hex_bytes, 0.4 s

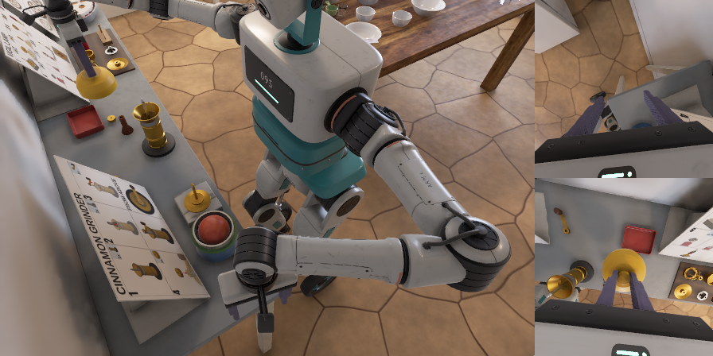R -554 665 910, 0 100 0, -54 0 84, 28. L -15 728 210, 0 100 0, -95 0 -31, 91. Base. Camera 896, 0 81 59, 100 0 0

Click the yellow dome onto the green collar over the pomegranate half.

9163B76AA7F48057FFE87800800800800800800492800800800
